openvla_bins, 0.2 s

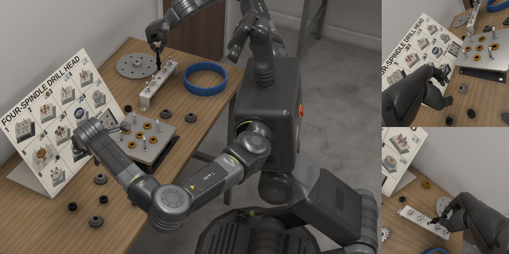R -121 -277 2046, 0 73 69, -90 -30 32, 0, tips 15 36 124, 16 55 125, 6 45 63, -10 42 56, -22 42 51. L -290 89 1729, 1 73 69, 37 64 -68, 34, tips 15 -22 124, 24 -71 125, 6 -71 125, -10 -40 66, -21 -39 60. Camera 1391, 0 -73 -68

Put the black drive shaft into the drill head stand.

123 136 99 127 122 123 0 128 128 128 128 128 128 128 128 128 127 129 127 128 128 128 128 128 128 128 128 128 91 128 128 128 128 128 128 128 128 128 128 128 128 128 128 128
